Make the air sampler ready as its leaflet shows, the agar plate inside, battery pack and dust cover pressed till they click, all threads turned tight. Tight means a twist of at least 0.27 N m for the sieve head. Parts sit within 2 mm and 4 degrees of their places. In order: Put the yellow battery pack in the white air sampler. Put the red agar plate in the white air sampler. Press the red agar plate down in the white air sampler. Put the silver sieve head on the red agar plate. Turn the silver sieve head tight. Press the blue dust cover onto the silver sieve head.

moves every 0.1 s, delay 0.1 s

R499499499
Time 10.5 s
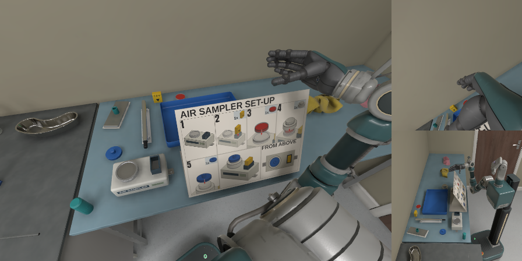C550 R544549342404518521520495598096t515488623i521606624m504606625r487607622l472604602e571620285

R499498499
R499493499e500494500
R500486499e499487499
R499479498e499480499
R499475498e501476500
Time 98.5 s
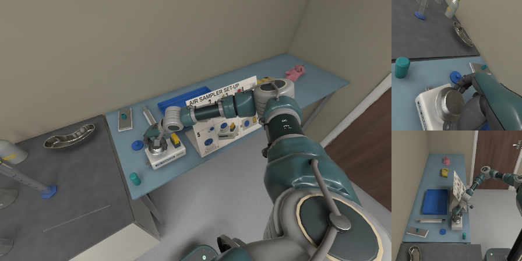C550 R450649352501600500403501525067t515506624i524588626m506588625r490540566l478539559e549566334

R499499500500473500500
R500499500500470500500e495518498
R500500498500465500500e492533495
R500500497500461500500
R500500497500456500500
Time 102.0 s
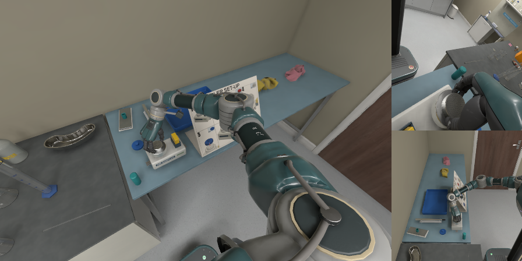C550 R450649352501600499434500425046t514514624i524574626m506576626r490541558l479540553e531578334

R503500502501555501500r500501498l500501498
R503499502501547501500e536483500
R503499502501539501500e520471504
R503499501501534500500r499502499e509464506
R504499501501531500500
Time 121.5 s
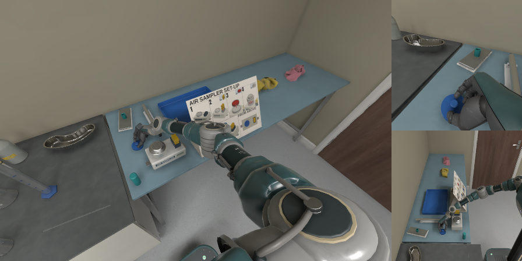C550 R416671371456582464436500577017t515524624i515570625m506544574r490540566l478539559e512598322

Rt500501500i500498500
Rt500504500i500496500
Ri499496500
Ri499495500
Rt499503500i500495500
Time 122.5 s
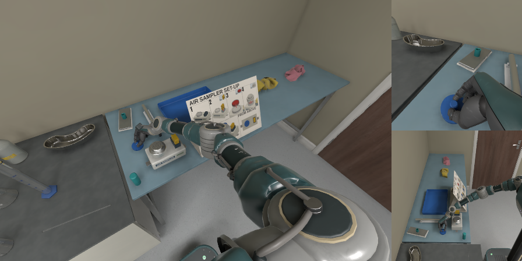C550 R416671371456582463436500577007t515530624i516560626m506544574r490540566l478539559e512598322

Rt500506498i501492497m500500498r500500499l501500499
Rt500510497i502487496m500500497r500500497l501500497
Rm500500497
Rt500506498i501493498m500500497r500500497l501500497
Rt500505499i501495499m500500497r500500497l500500498
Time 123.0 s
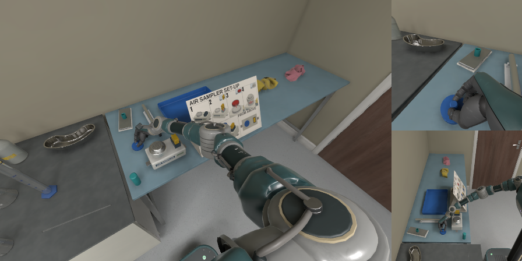C550 R416671371456582463436500577006t516531624i516559625m506544572r490540563l479539557e512598322

Rm500500497l500500498
Rm500500497r500501498l500501498
Rm500500497r500501498
R500497498
R500494498e501494504
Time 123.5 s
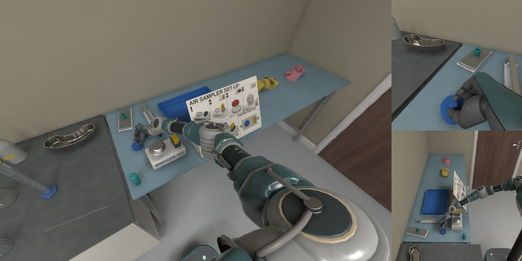C550 R416671371456582463436500577007t515530624i516559626m506544567r490541559l479540554e512598322

R500485498500501500500
R503475498500503500500
R504471496500505500500
R505473495501506500500r499501499
R504477494500505500500t501507498i501493498m500500499l500501499
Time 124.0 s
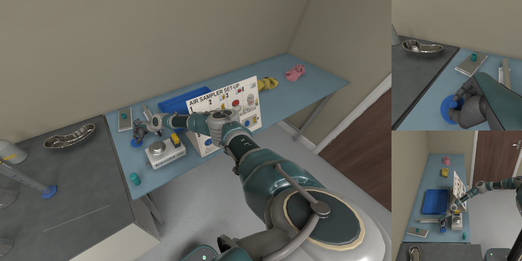C550 R417661370454582467441500581007t515530624i516559626m506544566r490541559l479540553e520586330

R504478494500505501500t501506498i501494498m500500498r499501498
R504478495500506501500i500495498m500500499r500501499
R506479494499506500500t500505499
R506481492498505500500m500500501r500500501e507475506
R506484491499505500500l500499501e517496502
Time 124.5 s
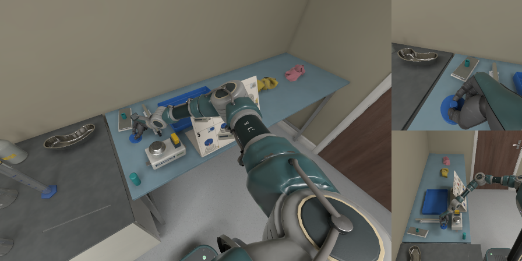C550 R420651369451582470448500586007t515530624i516559625m506544565r490542558l478541552e523569335

R507484492500506500500e522506500
R507484494500506500500e520507499
R506483495500506500500e517504499
R505484495500505500500
R505484494500505500500
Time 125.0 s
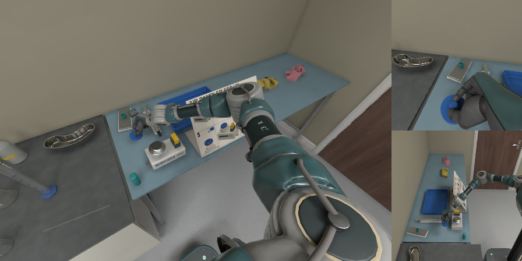C550 R423643367448582476458500591007t515530624i516559625m506544566r490542559l478540553e533572335

R513480491500509499500
R524471485500515499500
R537470480500520500500
R546478476500521500500t501507498i501494498
R551493474500521500500t501508498i501492498m500500499r500500499l501501499e541504488
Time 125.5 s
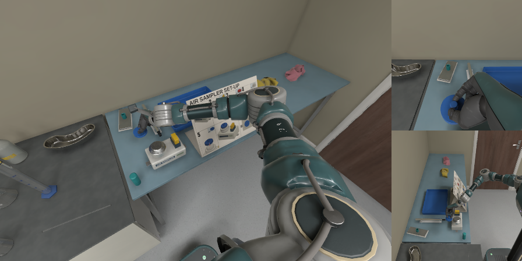C550 R437631361443582490483500599007t515530624i516559625m506544566r490542559l478540553e550573332

R553505474500521500500t501510497i501491497m500500498r500501498e536504487
R548514475500519500500i502490497l500501498
R541518478500516499500t502512497i502489496m500501498r500501498
R530517483500512499500i502488496
R520514488500509499500
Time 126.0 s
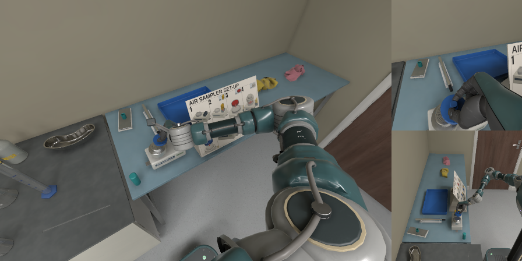C550 R459636352443582508514499599006t515531624i516559625m506545563r490543556l478542551e564577326

R510508493
R504504496t501508498i501492498
Rt500505499i500496499
Rm500499501r500500501l501500501
Rm500499502r500499502
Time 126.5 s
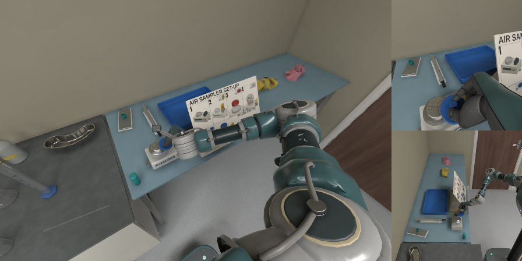C550 R462638351444582511518499598007t515531624i516560626m507545563r490543556l478542551e565578325

Ri501495498l501499502
R499499499500501500500
R499500499
hold
R500501499
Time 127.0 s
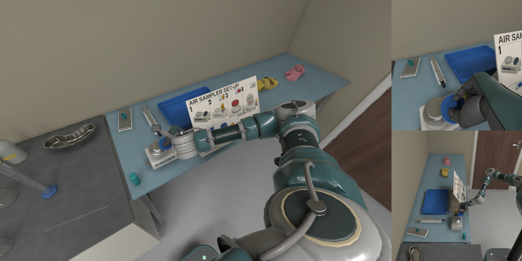C550 R462638351444582511519500598006t515531624i516560625m507544565r490542558l479541553e565578325

hold
hold
hold
R496499499
R492500500
R485501501
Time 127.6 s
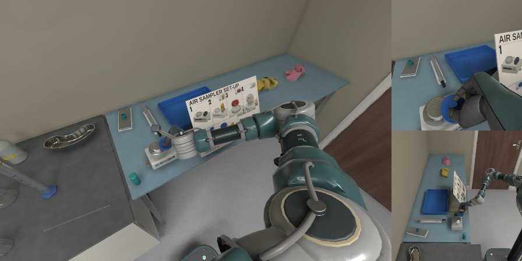C550 R460639351444582511518500598006t515531624i516560625m507544565r490542558l479541553e563579326

R480502502
R477503502499500500500e480504507
R478504502e481503506
R484504501
R491505500
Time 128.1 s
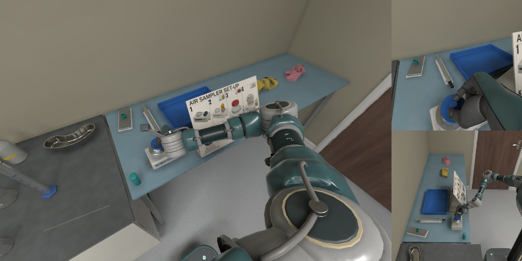C550 R451641352444582510518501598006t515531624i516560625m507544565r490542558l479541553e554582328

R496505500
R499503499
hold
R500500498
hold
hold
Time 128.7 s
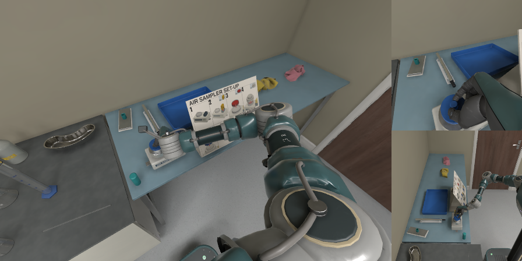C550 R450642353444582510519501598006t515531624i516560625m507544565r490542558l479541553e553583328

hold
R499501499
R499503499
R500504499
R500505499
R500505499
R500505499
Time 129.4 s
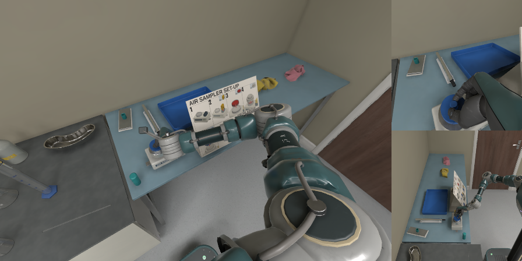C550 R450645353444582510519501598006t515531624i516560625m507544565r490542558l479541553e553584328

R500504498
R500505498
R499507499t501506498i501493498
R499509499t501508498i501492498r500500499l500501499
R499510499t500509498i501491498m500500499r500501498
